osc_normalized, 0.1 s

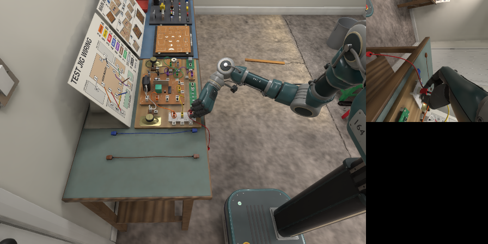R 421 -330 828, 73 5 -68, -1 100 7, 4, tips 14 33 124, 16 58 125, 7 45 63, -10 43 56, -22 42 51. Base. Camera 482 216 1550, -3 -57 -82, -100 2 1

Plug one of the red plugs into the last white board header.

[0.000, 0.000, 0.000, 0.000, 0.000, 0.000, 1.00, 0.000, 0.000, 0.000, 0.000, 0.000, 0.000, 0.000, 0.000, 0.000, 0.000, 0.000, 0.000, 0.000, 0.000, 0.000, 0.000, 0.000, 0.000]
